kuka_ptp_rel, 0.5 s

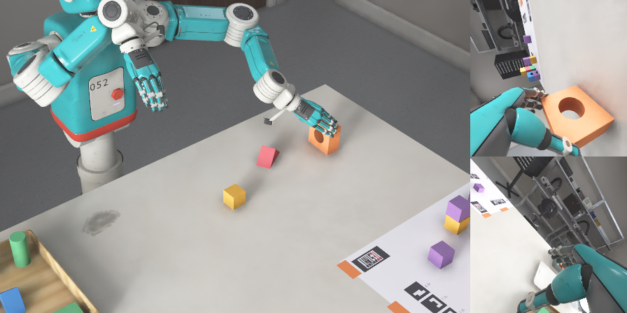R joints 115 21 -60 76 60 -106 52, 417 -80 349, 14 2 -99, 98 -14 13, 63, tips 10 -8 81, 14 69 82, 3 70 83, -8 70 80, -19 69 68. L joints 70 72 -83 96 22 -63 33, 391 385 62, 2 69 -72, -100 0 -2, 63, tips 10 8 81, 14 -68 82, 2 -68 82, -9 -64 81, -19 -61 71. Torso joints 404. Camera 1430 -701 1143, -61 49 -62, 62 79 1

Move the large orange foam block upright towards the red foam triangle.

R: PTP_REL {A1 0.00, A2 0.02, A3 0.01, A4 0.06, A5 0.01, A6 -0.03, A7 0.03}
L: PTP_REL {A1 -0.02, A2 0.26, A3 0.05, A4 0.33, A5 0.02, A6 -0.07, A7 0.01}
L: SET_thumb({thumb_x -0.1, thumb_y 27.7, thumb_z -5.3})
L: SET_index({index_x 0.7, index_y -17.6, index_z -2.5})
L: SET_middle({middle_x -0.3, middle_y -14.3, middle_z -1.2})
L: SET_ring({ring_x -0.2, ring_y -7.7, ring_z -0.7})
L: SET_little({little_x 0.0, little_y -3.9, little_z -1.2})
